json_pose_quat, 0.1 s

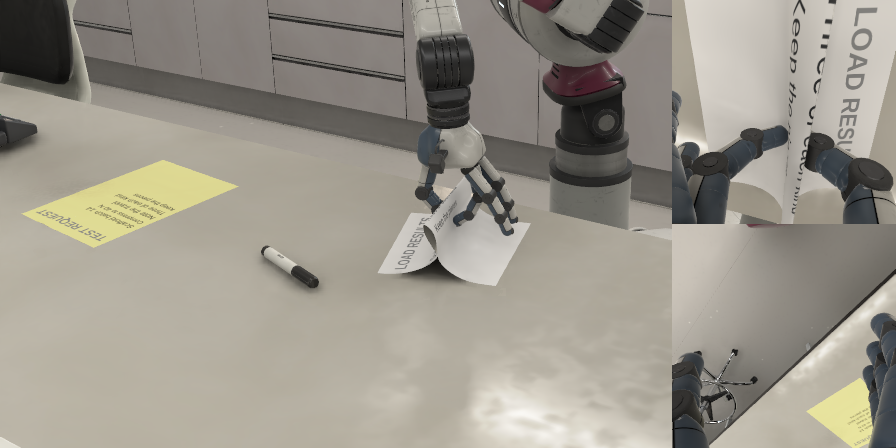R 459 29 285, 0 0 -100, 0 100 0, 126, tips 0 -75 145, 23 74 147, 0 74 147, -23 74 147. L 423 551 48, -4 3 -100, 87 -49 -5, 0, tips 0 12 143, 23 -83 143, 0 -4 143, -23 -78 145. Camera 731 2010 732, -8 -90 -42, -99 12 -6
{"right": {"position": [0.459, 0.029, 0.285], "rotation": [0.001, 0.000, 1.000, 0.000], "gripper": 0.126, "thumb": [0.000, -0.075, 0.145], "index": [0.023, 0.074, 0.147], "middle": [0.000, 0.074, 0.147], "ring": [-0.023, 0.074, 0.147]}, "left": {"position": [0.423, 0.551, 0.048], "rotation": [0.022, -0.863, -0.505, 0.010], "gripper": 0.000, "thumb": [0.000, 0.012, 0.143], "index": [0.023, -0.083, 0.143], "middle": [0.000, -0.004, 0.143], "ring": [-0.023, -0.078, 0.145]}}

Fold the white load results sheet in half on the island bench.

{"left": {"position": [0.411, 0.558, 0.084], "rotation": [0.079, -0.859, -0.503, 0.047], "thumb": [0.000, 0.004, 0.140], "index": [0.023, -0.080, 0.144], "middle": [0.000, 0.006, 0.138]}}
